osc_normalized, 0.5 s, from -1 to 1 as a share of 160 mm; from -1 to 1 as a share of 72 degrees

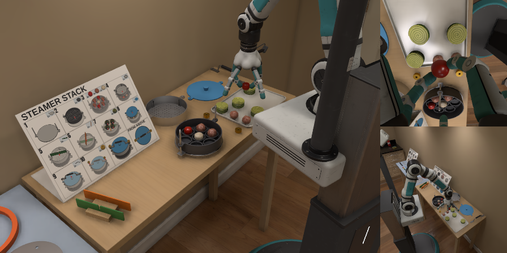R 450 -9 1025, 0 -1 -100, -71 70 0, 158, tips 0 -119 127, 21 -7 148, 67 93 131, -67 93 131, -20 -6 147. Base. Camera -522 874 1763, 68 -44 -58, -55 -83 -2

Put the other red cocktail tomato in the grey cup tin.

[-0.225, 0.538, -0.019, 0.000, 0.000, 0.278, -1.00, 0.000, 0.000, 0.000, 0.000, 0.000, 0.000, 0.000, 0.000, 0.000, 0.000, 0.000, 0.000, 0.000, 0.000, 0.000, 0.000, 0.000, 0.000]
